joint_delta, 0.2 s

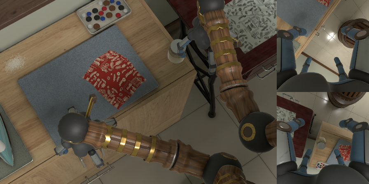R joints -54 40 79 82 -44 -96 -88, 645 -171 223, -13 -4 -99, 42 91 -9, 152, tips 0 -89 179, 83 0 179, 0 83 179, -83 0 179. L joints -49 28 86 104 -21 -105 42, 589 348 265, 9 -11 -99, -10 -99 10, 152, tips 0 89 179, 82 0 179, 0 -82 179, -82 0 179. Torso joints 694. Camera 227 424 1713, 26 -19 -94, -55 -84 2

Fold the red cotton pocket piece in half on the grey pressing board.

R525536509450461510589483t500508500i489500500m500489500r511500500 L505506502482526511485482t500491500i489500500m500512500r512500500
